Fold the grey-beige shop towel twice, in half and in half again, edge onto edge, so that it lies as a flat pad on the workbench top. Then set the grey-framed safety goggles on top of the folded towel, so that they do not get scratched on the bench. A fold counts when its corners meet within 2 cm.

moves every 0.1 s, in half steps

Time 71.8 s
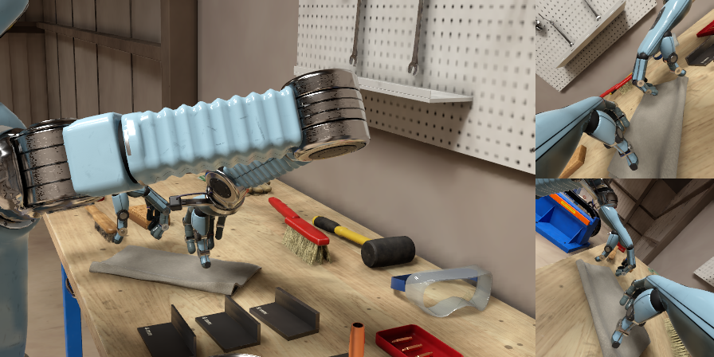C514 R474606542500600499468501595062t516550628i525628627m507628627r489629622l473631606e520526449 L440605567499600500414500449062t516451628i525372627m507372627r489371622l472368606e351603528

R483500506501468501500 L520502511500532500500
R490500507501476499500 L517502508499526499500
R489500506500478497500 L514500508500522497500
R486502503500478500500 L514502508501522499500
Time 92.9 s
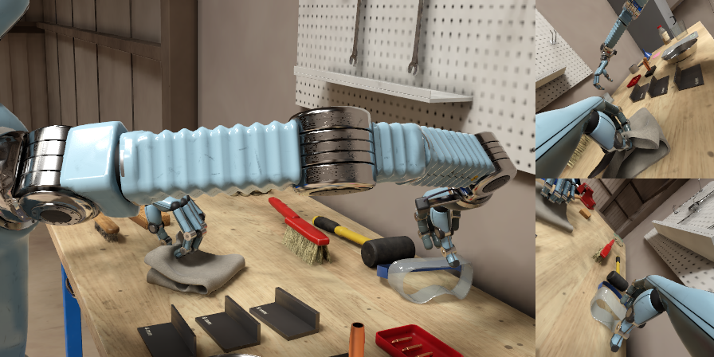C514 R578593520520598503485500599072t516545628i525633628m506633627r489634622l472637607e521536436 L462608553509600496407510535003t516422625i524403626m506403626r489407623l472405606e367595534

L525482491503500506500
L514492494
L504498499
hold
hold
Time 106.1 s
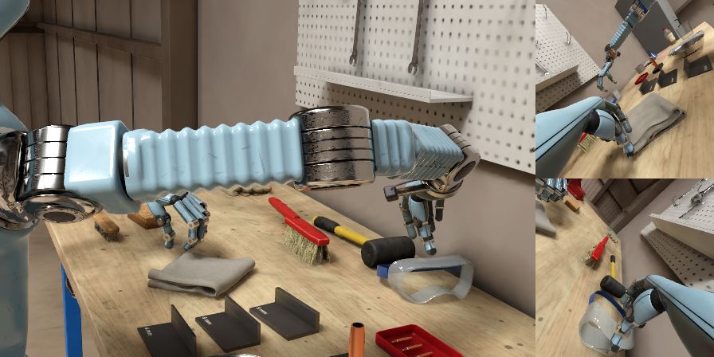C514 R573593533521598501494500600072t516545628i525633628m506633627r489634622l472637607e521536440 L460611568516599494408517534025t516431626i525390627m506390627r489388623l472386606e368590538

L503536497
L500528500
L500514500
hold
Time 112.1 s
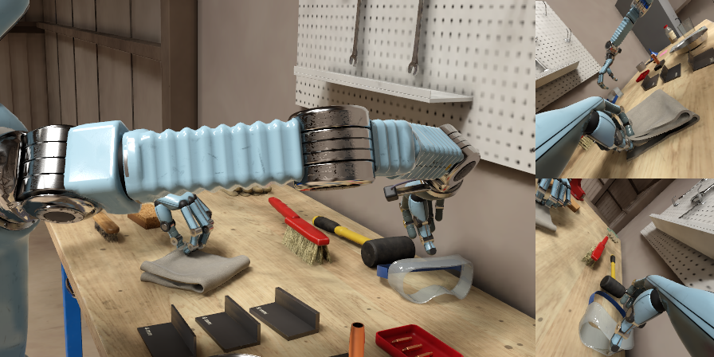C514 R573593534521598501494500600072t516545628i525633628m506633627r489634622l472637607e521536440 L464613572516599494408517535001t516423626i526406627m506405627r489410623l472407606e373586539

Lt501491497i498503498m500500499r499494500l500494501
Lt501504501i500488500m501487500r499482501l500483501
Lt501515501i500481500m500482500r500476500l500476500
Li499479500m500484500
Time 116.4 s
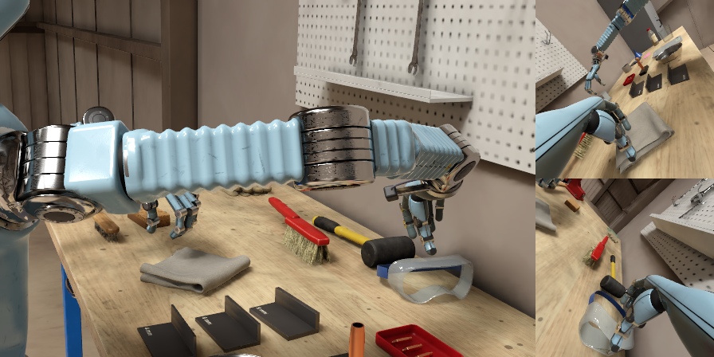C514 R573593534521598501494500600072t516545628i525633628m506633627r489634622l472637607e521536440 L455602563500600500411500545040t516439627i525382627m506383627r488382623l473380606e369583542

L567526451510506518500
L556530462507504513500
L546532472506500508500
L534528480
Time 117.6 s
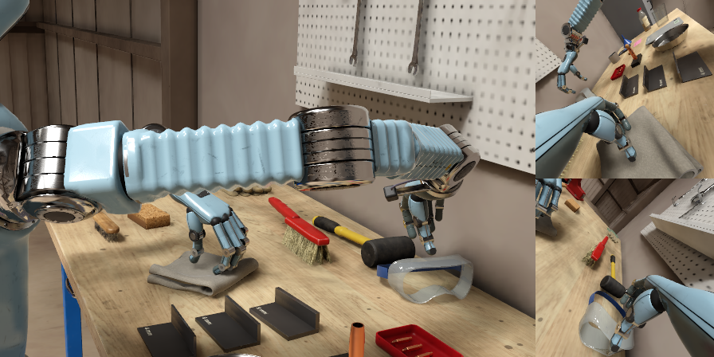C514 R573593534521598501494500600072t516545628i525633628m506633627r489634622l472637607e521536440 L476612550488599507413486547040t516439627i525382627m506383627r488382623l473380606e387580538

L501500499
hold
hold
L500486500499500499500
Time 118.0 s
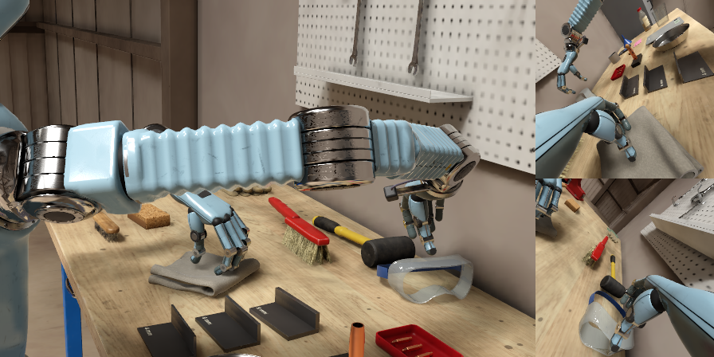C514 R573593534521598501494500600072t516545628i525633628m506633627r489634622l472637607e521536440 L477612550488599507413486547040t516439627i525382627m506383627r488382623l473380606e387580538

L500472500
L499466501497500497500
L494464503496500496500
L482462510496500493500
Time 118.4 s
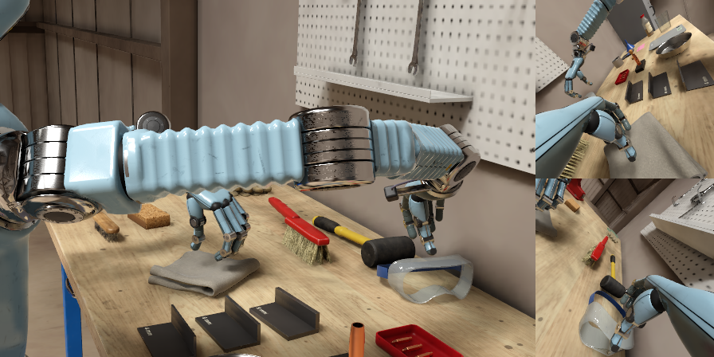C514 R573593533521598501494500600072t516545628i525633628m506633627r489634622l472637607e521536440 L476605550490599505413489547040t516439627i525382627m506383627r488382623l473380606e387578539

L471462519496498490500
L455468529494496489500
L444476538494494489500e446508515
L436482546493494487500
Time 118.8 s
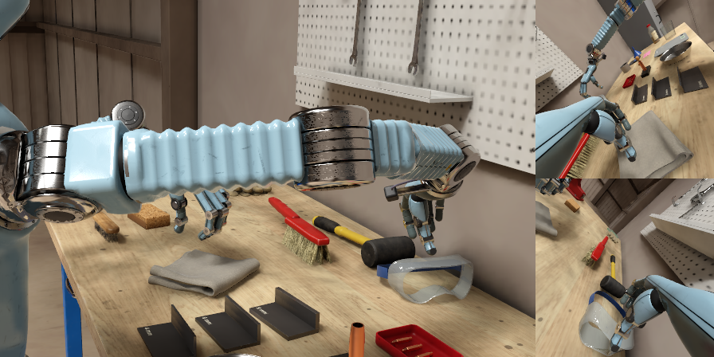C514 R573593534521598501494500600072t516545628i525633628m506633627r489634622l472637607e521536440 L466598557499600501410499544040t516439627i525382627m506383627r488382623l473380606e378579542

R499502499 L429486551491494486500
R500514497500498500500 L424490552493492485500
R500528497 L422492555493492485500
R499536499500498500500 L419496558491492483500
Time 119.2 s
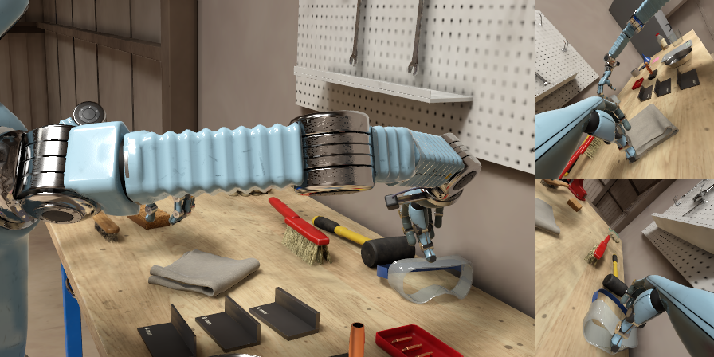C514 R573596533521598502493500600072t516545628i525633628m506633627r489634622l472637607e522537441 L452596568510599496409511540040t516439627i525382627m506383627r488382623l473380606e365583543

R500536500 L416502558491492480500
R500534500500498500500 L413504558491492480500
R499534499 L415506559493492482500
R499532499 L427508552494494483500
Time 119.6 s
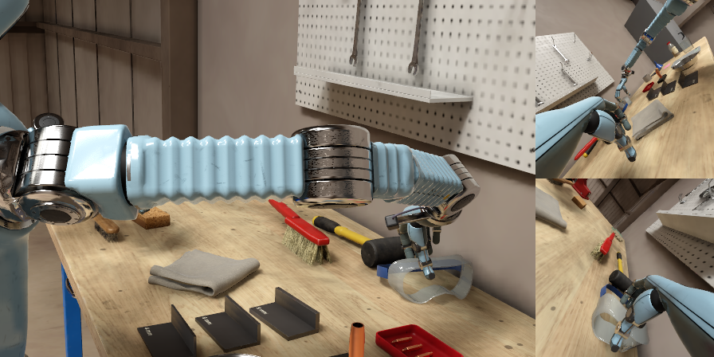C514 R573604533521598502491500600072t516545628i525633628m506633627r489634622l472637607e522542442 L434596581526596491410528533040t516439627i525382627m506383627r488382623l473380606e353586542

R499526499 L443506539494496486500
R500514500 L468504522496496493500
L490500507
L500500500501500501500
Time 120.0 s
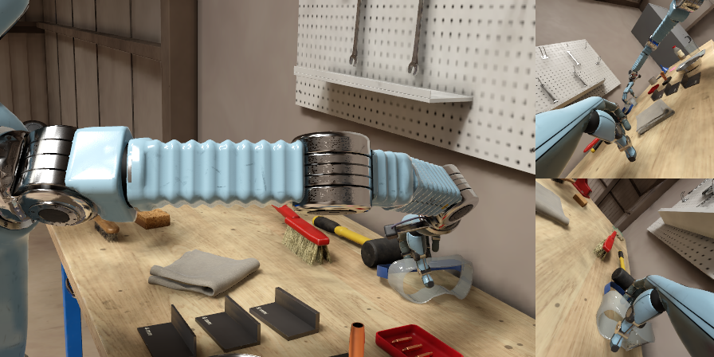C514 R573608533521598502492500600072t516545628i525633628m506633627r489634622l472637607e522544442 L427597586533594489411535529040t516439627i525382627m506383627r488382623l473380606e350586542

hold
R499500499
Rt500505500i500496500m500495500r500495500l500495500
hold
R500498500t500505500i500496500m500495500r500495500l500496500
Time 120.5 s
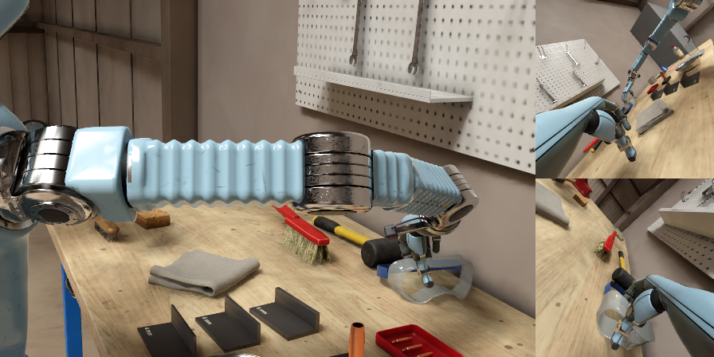C514 R573608533521598502492500600065t516549628i525630628m506630627r489630622l472633607e522544442 L427597586533594489411535530040t516439627i525382627m506383627r488382623l473380606e350585542

Rt500505500i500496500m500495500r500495500l500496500
Rt500505500i500496500m500495500r500495500l500496500
Rt500505500i500496500m500495500r500495500l500496500
Rt500505500i500496500m500495500r500495500l500496500
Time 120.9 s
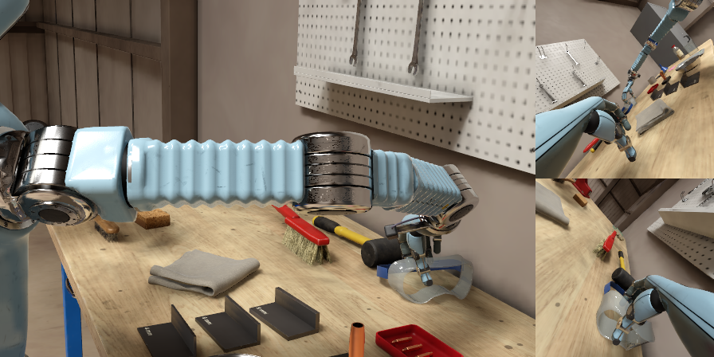C514 R573608533521598502492500600055t516554628i525626628m506624627r489625622l472629607e522544442 L427597586533594489411534530040t516439627i525382627m506383627r488382623l473380606e350585542

Rt500504500i500496500m500495500r500495500l500496500
Rt500499500i500501500m500495500r500495500l500496500
Rt500501500i500499500m500500499r500498500l500496500
Rt500505500i500497500m500500499
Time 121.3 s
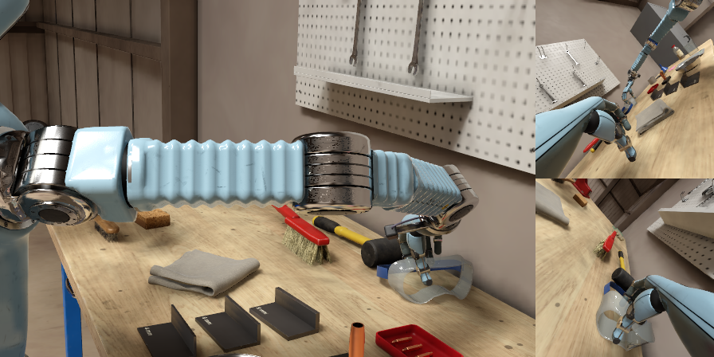C514 R573608533521598502492500600051t516556628i525625628m506621627r489618622l472622606e522544442 L427597586533594489411534530040t516439627i525382627m506383627r488382623l473380606e350585542

Rt500509500i500494500m500499500
Rm500497500
Ri500494500m500496500r500499500l501499500
Rr500498500
Rt500505499
hold
R499496499
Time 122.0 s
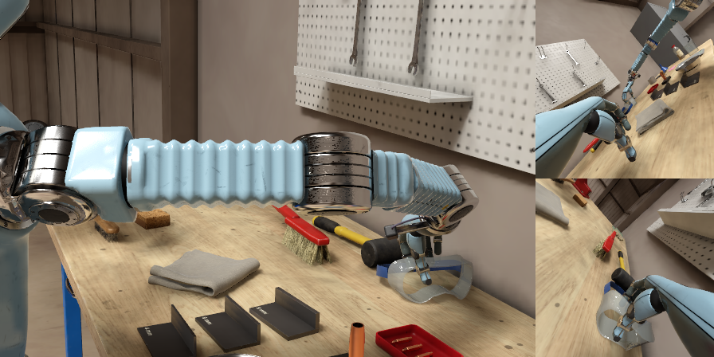C514 R573608533521598502492499600047t516559628i525624628m506621627r489618622l473621606e522544442 L427597586533594489411534530040t516439627i525382627m506383627r488382623l473380606e350585542

R499476499
R497452500
R490438502 L499498499
R483432500
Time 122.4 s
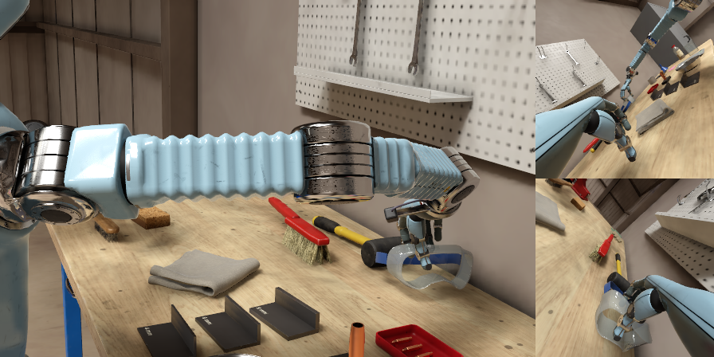C514 R572599533521598502492500600046t516560628i525624628m506621628r489618622l473621606e522539440 L427597586533594489411534530040t516439627i525382627m506383627r488382623l473380606e350585542

R473434499500498500500
R460440501
R441456501500496500500
R425470500
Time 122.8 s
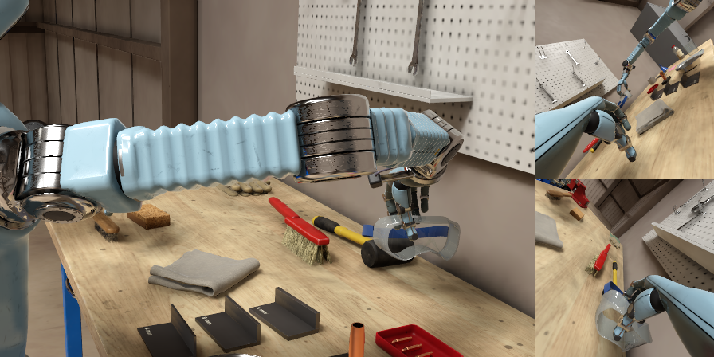C514 R563587534521598502490500600046t516560628i525624628m506621628r489618622l473621606e520531434 L427597586533594489411534530040t516439627i525382627m506383627r488382623l473380606e350585542

R415484501500496500500
R408492503501494501500
R404498502
R401498502499494501500
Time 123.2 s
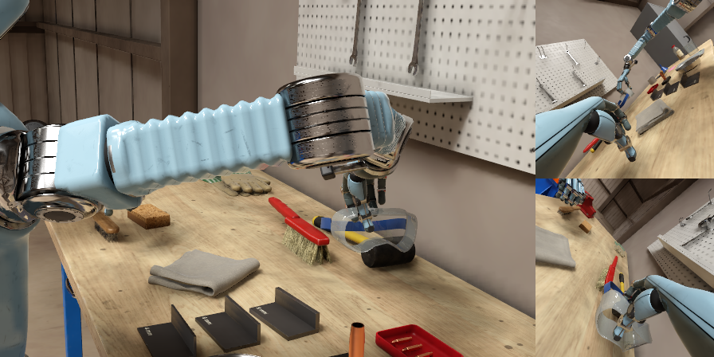C514 R544585534521598503488500599046t516560628i525624628m506621628r489618622l473621606e518525427 L427597586533594489411535530040t516439627i525382627m506383627r488382623l473380606e350585542

R398498502499494501500
R398500502501494501500
R398502502
R401502502499496501500
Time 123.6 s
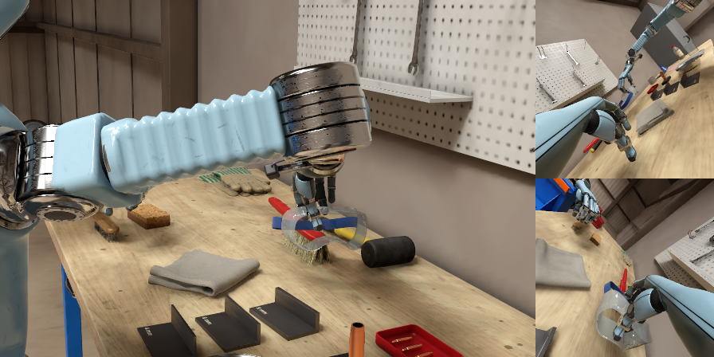C514 R521585535521598504484500599046t516560628i525624628m506621628r489618622l473621606e517523424 L427597586533594489411534530040t516439627i525382627m506383627r488382623l473380606e350585542

R401502502499494501500
R401504502499494501500
R404506502
R405508503501494501500
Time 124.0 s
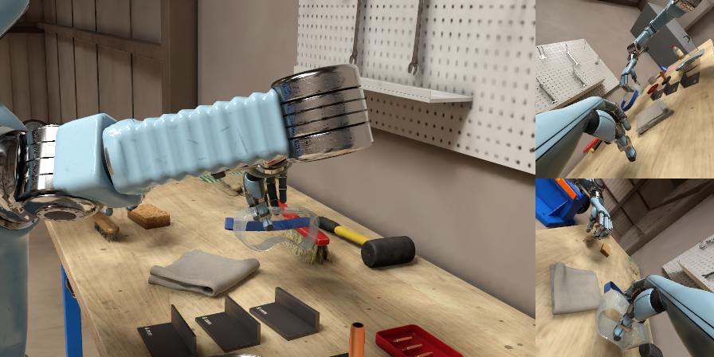C514 R500586535521598503481501598046t516560628i525624628m506621628r489618622l473621606e518524426 L427597586533594489411534530040t516439627i525382627m506383627r488382623l473380606e350585542

R408512503
R412516501500494503500
R419522500e509524545
R428526500500496500500e508528549
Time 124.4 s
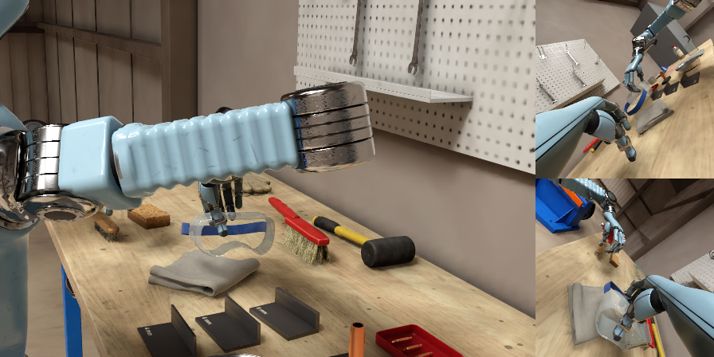C514 R481590536520598504477500597046t516560628i525624628m506621628r489618622l473621606e520529434 L427597586533594489411534530040t516439627i525382627m506383627r488382623l473380606e350585542

R442530500500496500500e506532545
R458530501e506530534
R477520500e505518518
hold
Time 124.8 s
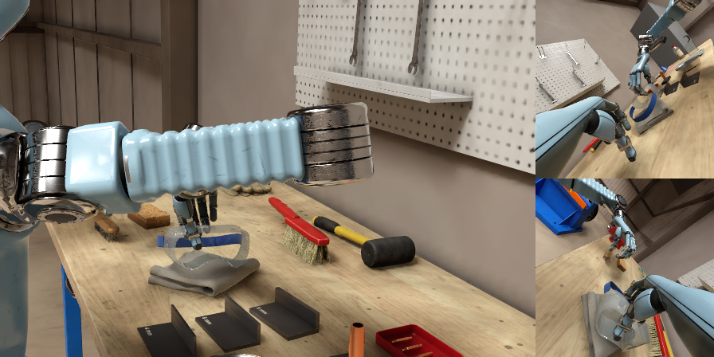C514 R471596536520598505476500597046t516560628i525624628m506621628r489618622l473621606e521535442 L427597586533594489411534530040t516439627i525382627m506383627r488382623l473380606e350586542

hold
hold
R500516500
R499532499501500499500
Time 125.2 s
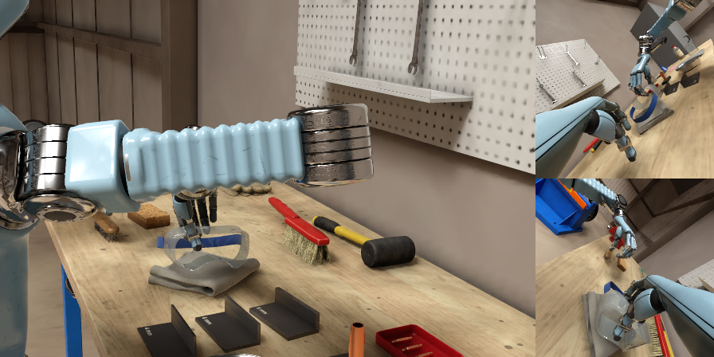C514 R471596536520598505476500597046t516560628i525624628m506621628r489618622l473621606e521535442 L427597586533594489411534530040t516439627i525382627m506383627r488382623l473380606e350585542

R500536497
R500528497
R500516500t501505500i499493499r500498500
R500506500
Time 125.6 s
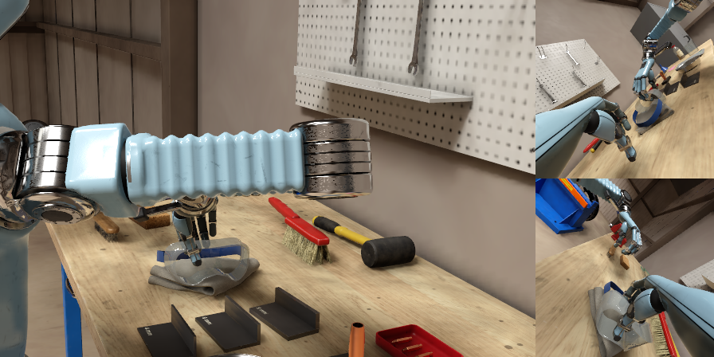C514 R471603536520598506476500597047t516559628i525624628m506621627r489618622l473621606e522539443 L427597586533594489411535530040t516439627i525382627m506383627r488382623l473380606e350585542

hold
hold
Rt500503500i500497500m500498500r500499500
Rt499500500i501500500m500500501r500501500
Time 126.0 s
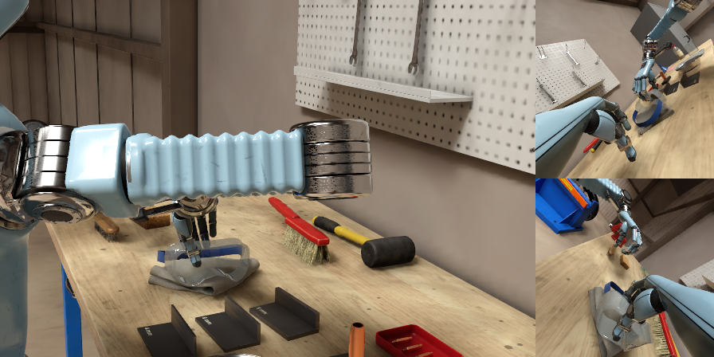C514 R471603536520598506476500597047t517559628i525624628m506621627r489618622l473621606e522539443 L427597586533594489411535530040t516439627i525382627m506383627r488382623l473380606e350585542

Rt500498500i500502500m500502500r500502500l500502500
Rt500496500i500504500m500504500r500505500l500505500
Rt500488500i499510500m500511500r500514500l500512500
Rt499483500i500513500m500513500r500516500l500515500
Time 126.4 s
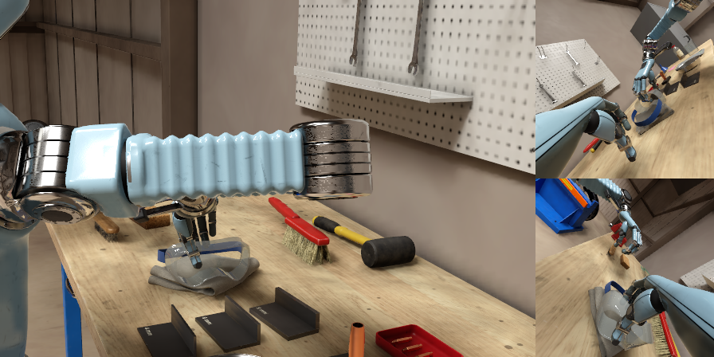C514 R471603536520598505476500597064t517550628i525632628m506629628r489628623l473630607e522539443 L427597586533594489411535530040t516439627i525382627m506383627r488382623l473380606e350585542

Rt499488499i500506499
Rt500495499m500504499l500505499
Ri500498500
Rt500501500l500501500
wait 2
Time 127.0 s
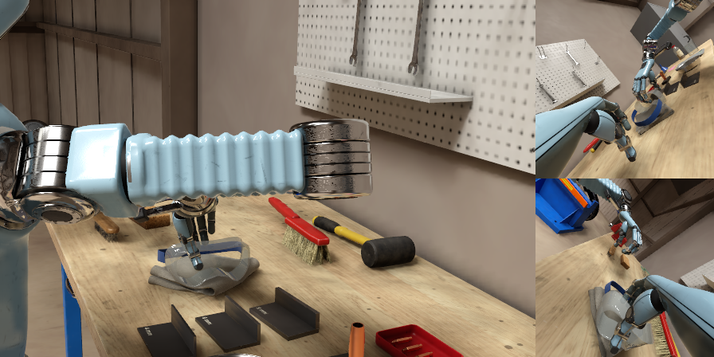C514 R471603536520598505476500597076t516543628i525635627m506636627r489636622l473639606e522539443 L427597586533594489411535530040t516439627i525382627m506383627r488382623l473380606e350585542

R500488500
R500468500
R499450499
R499440499
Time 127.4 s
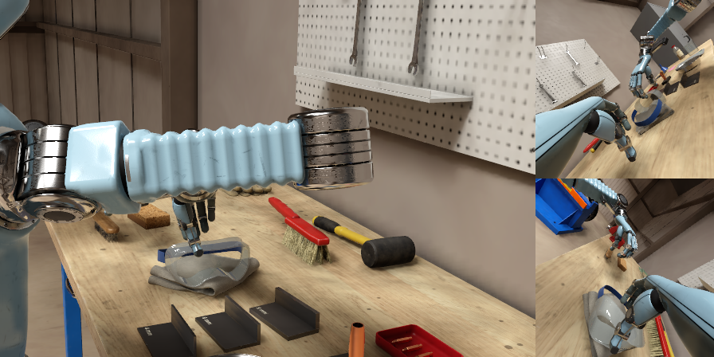C514 R471596536520598505476500597076t516543628i525635627m506636627r489636622l473639606e522536442 L427597586533594489411535530040t516439627i525382627m506383627r488382623l473380606e350585542

R500434500
R501430499
R515434487
R539444465
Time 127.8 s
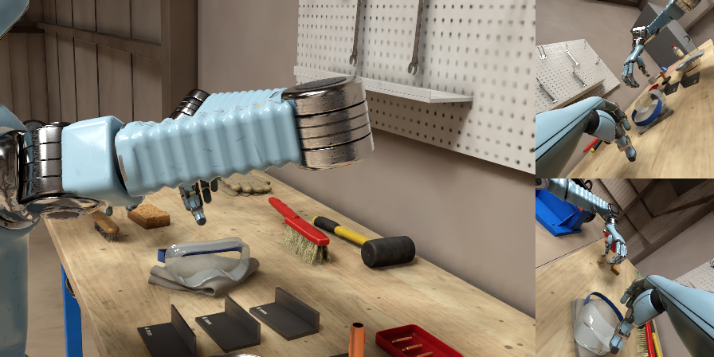C514 R473583535521598505476500597076t516543628i525635627m506636627r489636622l473639606e520527437 L427597586533594489411535530040t516439627i525382627m506383627r488382623l473380606e350585542

R560458450
R573472439499500501500
R571482441
R563488449
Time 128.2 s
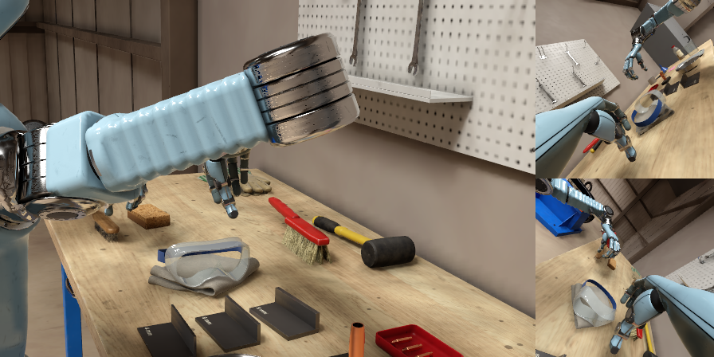C514 R487575523520598505475500597076t516543628i525635627m506636627r489636622l473639606e511516414 L427597586533594489411535530040t516439627i525382627m506383627r488382623l473380606e350585542

R545494465500502500500
R521498484e488498480
R506500497
hold
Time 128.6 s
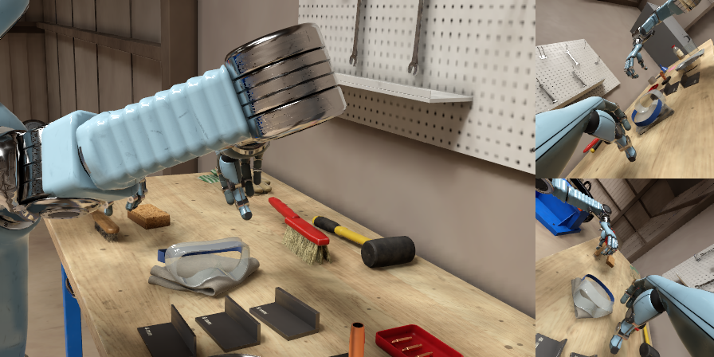C514 R492575518520598505476500597076t516543628i525635627m506636627r489636622l473639606e507514408 L427597586533594489411535530040t516439627i525382627m506383627r488382623l473380606e350585542

hold
hold
hold
R500502497
hold
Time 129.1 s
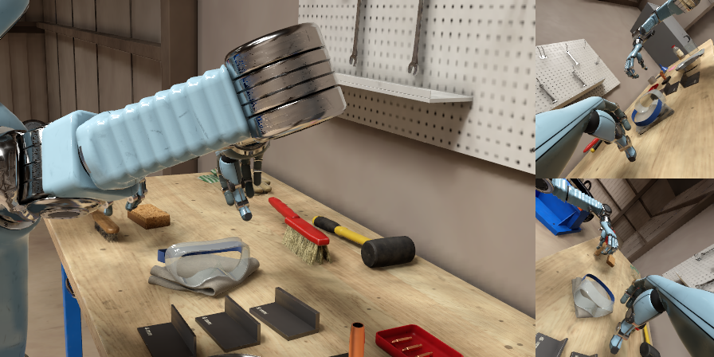C514 R493575518520598505476500597076t516543628i525635627m506636627r489636622l473639606e507514408 L427597586533594489411534530040t516439627i525382627m506383627r488382623l473380606e350585542

hold
hold
hold
hold
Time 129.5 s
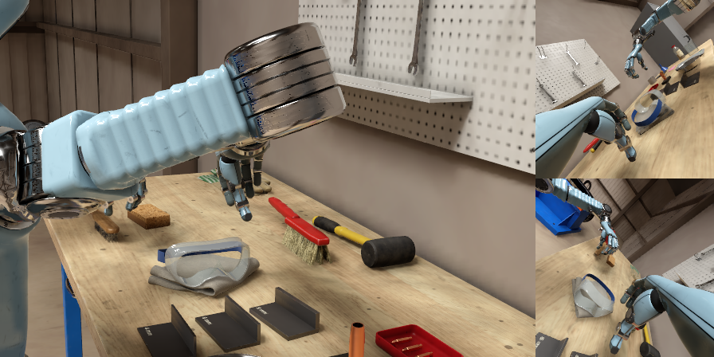C514 R493575518520598505476500597076t516543628i525635627m506636627r489636622l473639606e507514408 L427597586533594489411534530040t516439627i525382627m506383627r488382623l473380606e350585542

hold
hold
hold
hold
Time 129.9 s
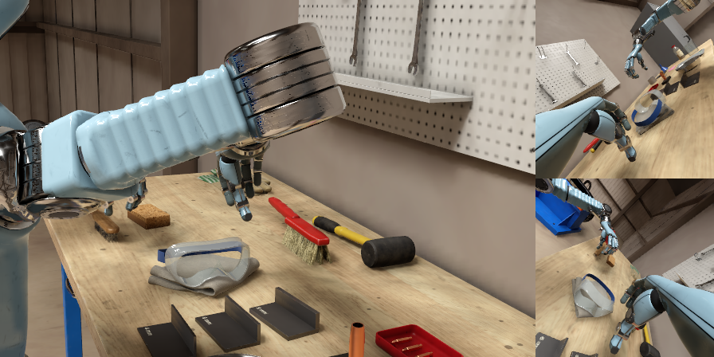C514 R493575518520598505476500597076t516543628i525635627m506636627r489636622l473639606e507514408 L427597586533594489411535530040t516439627i525382627m506383627r488382623l473380606e350585542

done
